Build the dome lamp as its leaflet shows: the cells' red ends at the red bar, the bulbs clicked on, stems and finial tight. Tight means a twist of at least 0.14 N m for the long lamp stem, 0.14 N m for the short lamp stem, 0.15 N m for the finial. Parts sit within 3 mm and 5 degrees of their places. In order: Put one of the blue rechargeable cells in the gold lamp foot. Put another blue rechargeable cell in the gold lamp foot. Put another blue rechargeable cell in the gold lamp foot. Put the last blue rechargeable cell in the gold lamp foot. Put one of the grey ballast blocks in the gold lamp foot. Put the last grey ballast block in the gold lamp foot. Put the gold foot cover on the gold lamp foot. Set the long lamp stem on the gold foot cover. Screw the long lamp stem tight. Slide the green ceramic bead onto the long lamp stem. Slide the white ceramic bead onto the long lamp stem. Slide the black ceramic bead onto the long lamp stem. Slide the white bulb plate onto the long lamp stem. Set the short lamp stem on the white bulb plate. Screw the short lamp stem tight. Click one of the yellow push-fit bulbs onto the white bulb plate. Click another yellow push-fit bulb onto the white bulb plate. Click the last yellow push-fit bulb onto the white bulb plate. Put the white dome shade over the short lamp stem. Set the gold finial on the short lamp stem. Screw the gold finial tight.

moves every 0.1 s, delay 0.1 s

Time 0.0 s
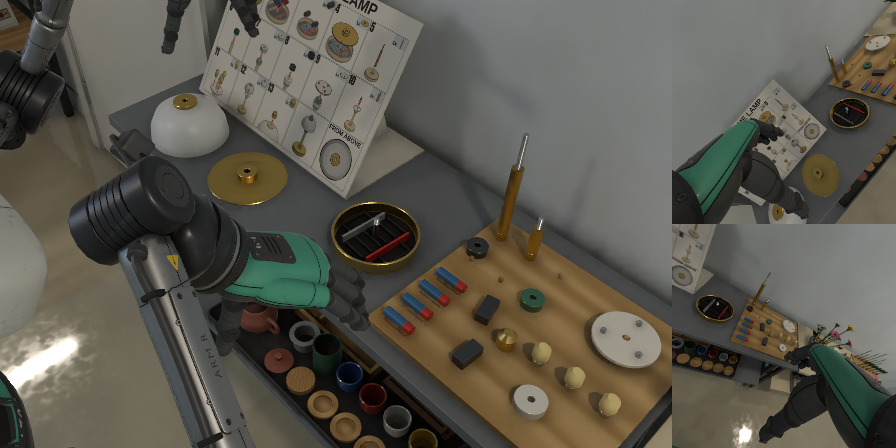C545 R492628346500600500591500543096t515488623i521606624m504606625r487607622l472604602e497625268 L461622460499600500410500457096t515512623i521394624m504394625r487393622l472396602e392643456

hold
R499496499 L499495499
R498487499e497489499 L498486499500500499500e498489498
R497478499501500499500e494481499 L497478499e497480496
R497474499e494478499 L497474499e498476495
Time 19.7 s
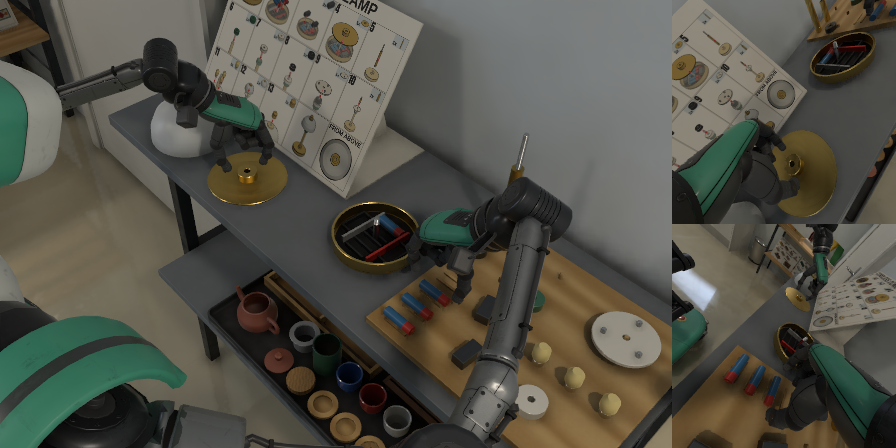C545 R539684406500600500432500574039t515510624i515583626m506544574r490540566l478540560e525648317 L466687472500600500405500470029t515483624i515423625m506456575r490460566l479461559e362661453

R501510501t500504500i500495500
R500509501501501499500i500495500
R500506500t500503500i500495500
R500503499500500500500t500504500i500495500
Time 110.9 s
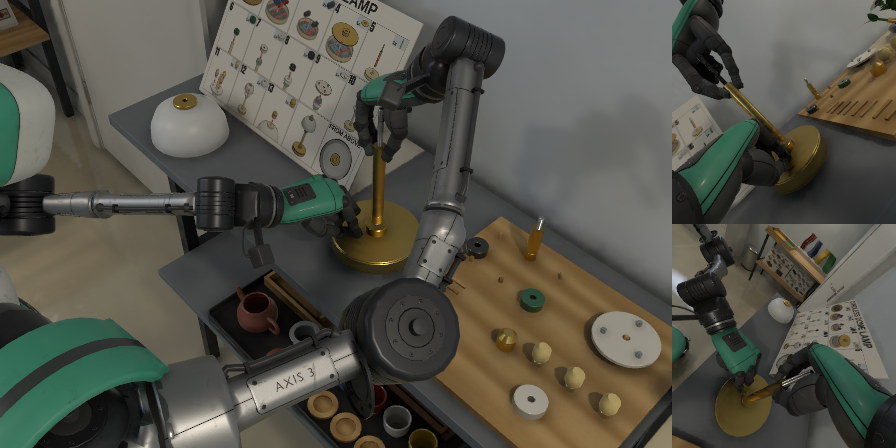C545 R520651436500600500432500573009t516534625i524558625m506558625r490543556l478542551e519636349 L509687431547586519420551467000t512449619i517443627m507456569r490458561l479460556e387680438

R502501503t502520494m500495498
hold
hold
hold
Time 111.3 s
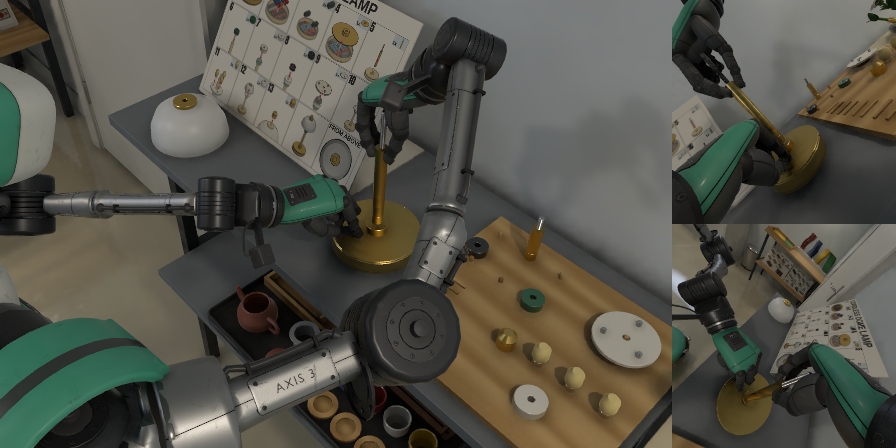C545 R520651436500600500432500573009t516534625i524558625m506558625r490543556l478542551e519636349 L509687431547586519420551467000t511449619i517443627m507456569r490458561l479460556e387680438

hold
hold
R501502504500506500500
R501502504500514500500 L503520505
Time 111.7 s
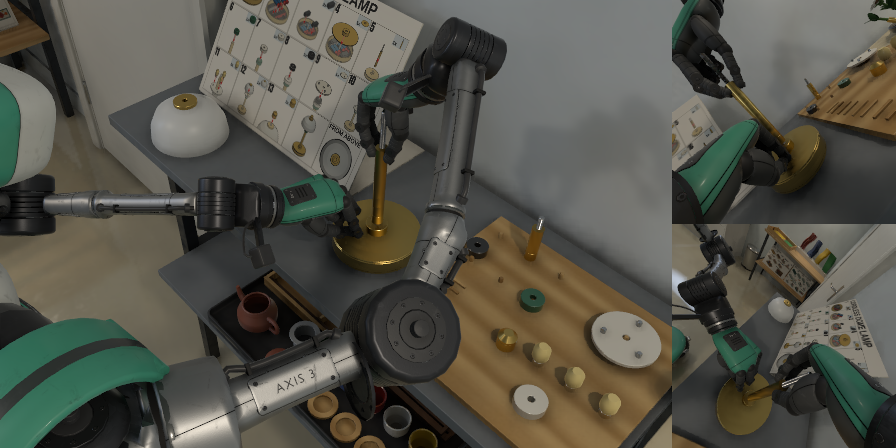C545 R520650436500600500435500576009t516534625i524558625m506558625r490543556l478542551e519636348 L509687431547586519420551467000t511449619i517443627m507456569r490458561l479460556e387680438

R501502503500529500500t501519493i498492497
R501503503500543500500
R501503503500549500500
R501503504501550500500
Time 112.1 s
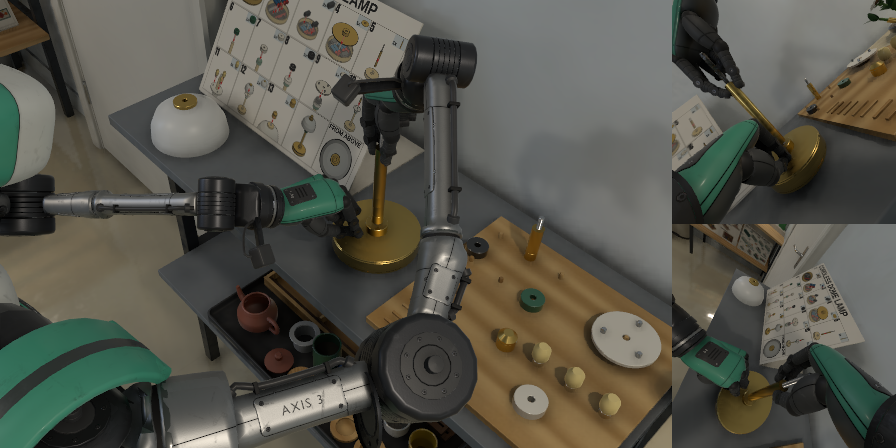C545 R520651436501600499486501599009t514534625i523558625m506559625r490543556l478542551e523638339 L509687431547586519420551467000t511449619i517443627m507456569r490458561l479460556e387680438

R501503504501550500500
R502503504501550500500e500491503
R502503504500551500500
R502502504500551500500t504518494m500493497
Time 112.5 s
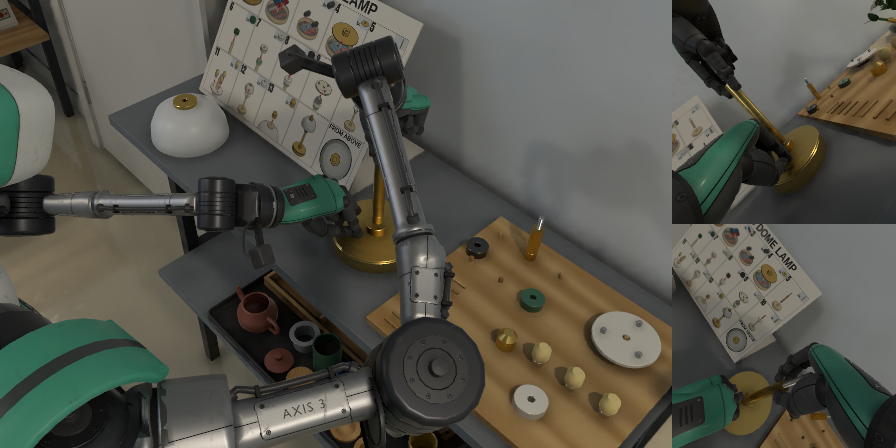C545 R520651436500600500549500587009t514534625i523558625m506559625r490543556l478542551e523637338 L509687431547586519420551467000t511448619i517443627m507456569r490458561l479460556e387680438

R502502504500551500500
R503502504500551500500e484487535
R503503504500550500500e482475534
R503503504499547499500e480467530
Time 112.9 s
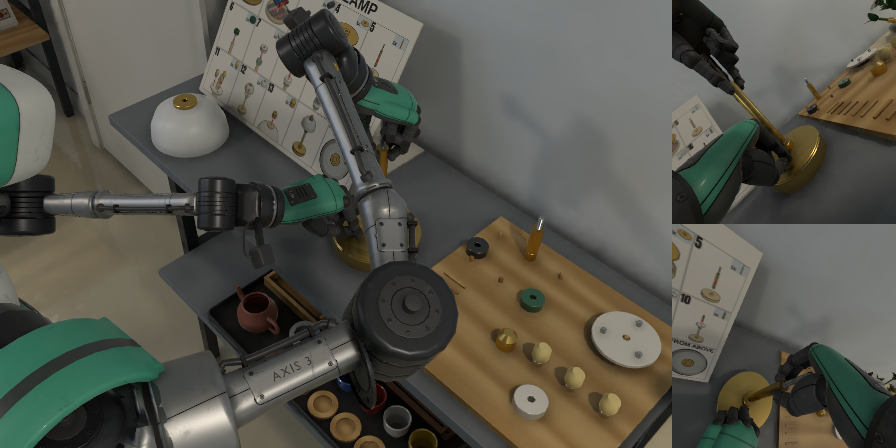C545 R520651436499600501598500520009t514535625i523558625m506559625r490543556l478542551e517629353 L509687431547586519420551467000t511449619i517443627m507456569r490458561l479460556e387679438

R503502503499530499500e486476519
hold
R504502503500502500500
Rt505518494
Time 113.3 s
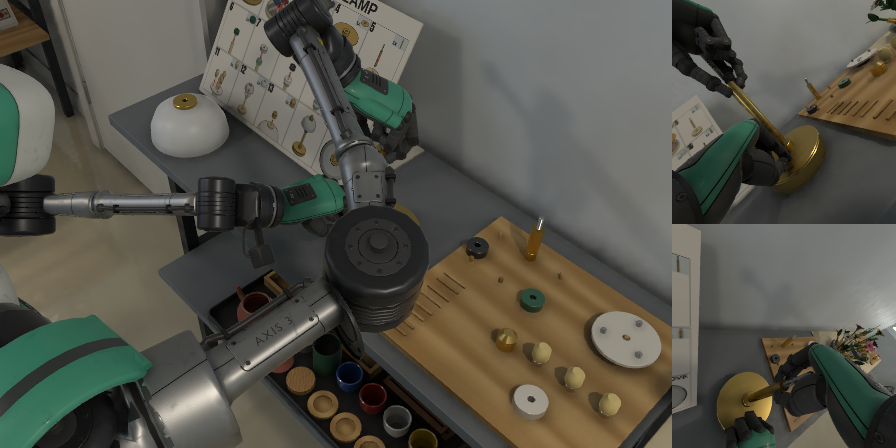C545 R520651436500600500600500494009t514535625i523559625m506559625r490543556l478542551e513623358 L509687431547586519421551467000t511448619i517443627m507456569r490458561l479460556e388680438

R503502503t504514496i499494498m500494498
R503502503499498500500t501505499i500498499m500498499
R504503503499492500500t500499500i500501500m500501500e504494492
R504503503500474501500t500499500i500501500e514492475
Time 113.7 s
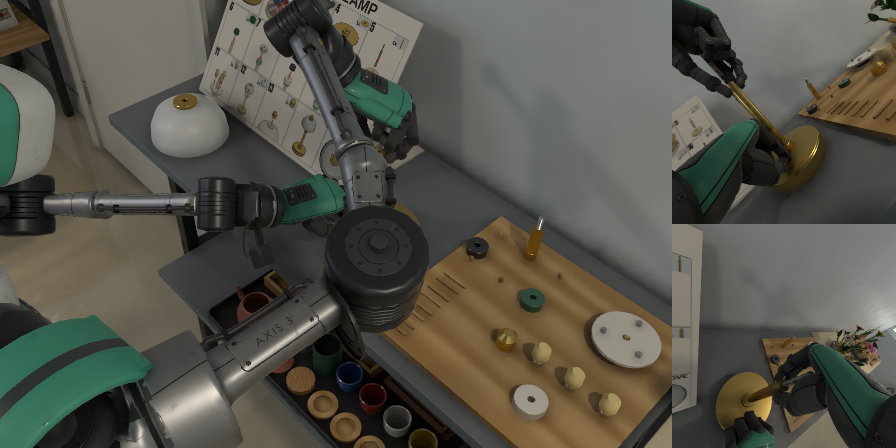C545 R520651436501600500600499499011t514533625i524559625m506560625r490543556l478542551e514622357 L509687431547586519420551467000t511448619i517443627m507456569r490458561l479460556e387680438

R503504502500456501500t500498500i500502500m500502500e521499463 L502521504
R503504501499448501500t500498500i500503500m500502500e521509460
R503504501499447501500t499498499m500503500e518516461
R503503501500446501500e514516465
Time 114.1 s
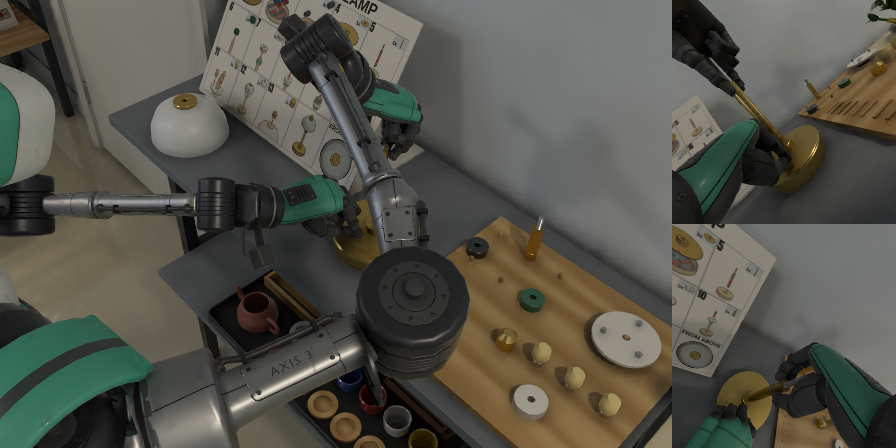C545 R520651436501600499582500557016t514531625i524561625m506562625r490543556l478542551e520623345 L509688431547586519421551467000t511448619i517443627m507456569r490458561l479460556e387680438

R504503501500446501500t500498500m500501500r500499502l500499501
R504503502500446501500t501499500r500498504l500499504
R504503502500446501500t501500500r500498507l500499503
R504503502500446501500i500501500l501499505
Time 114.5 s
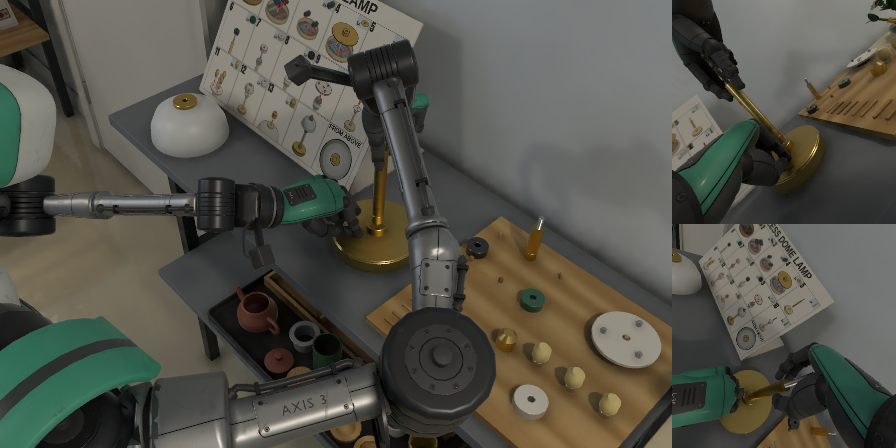C545 R520652436501600499515501599019t514529625i524562625m506564625r490541558l478541553e525629334 L509688431547586519421551467000t511448619i517443627m507456569r490458561l479460556e387680438

R504503503500446502500l500500503
R504503503500447502500r500500502l500500503
R504503503499447501500r500500502l500500502e483495540
R503503503499451501500r500500502e479484544
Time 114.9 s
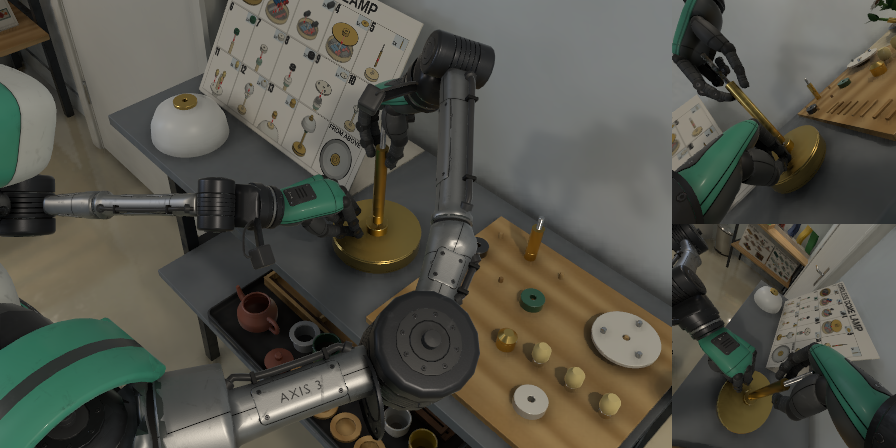C545 R521652436501600500439500579019t515530624i524563625m506564625r490541563l478540557e522633342 L509688431547586519421551467000t511448619i517443627m507456569r490458561l479460556e387680438

R503503503499456500500r500500502l500500501
R504502503500467500500l500500501
R503502502499483500500
R503502502499495500500
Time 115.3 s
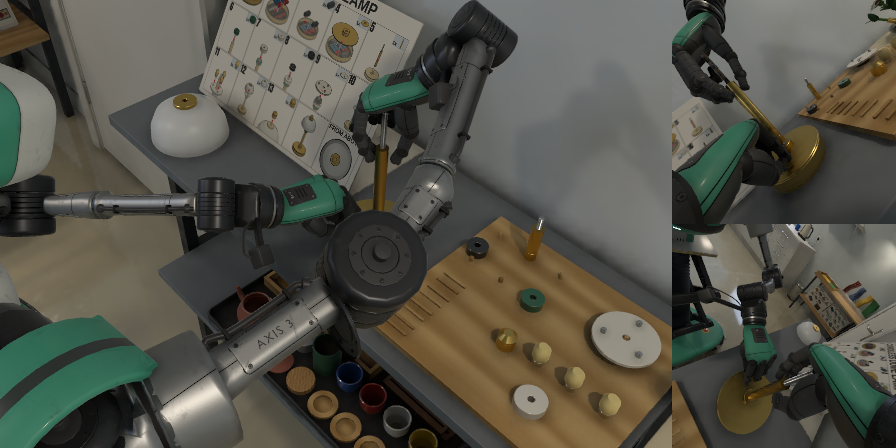C545 R521652436500600500405500532019t515530624i524563625m506564625r490541566l478540559e511625361 L509688431547586519421551467000t511448619i517443627m507456569r490458561l479460556e387680438

Rl501499501
hold
hold
R502502502500501500500t500505500i500496500m500495500
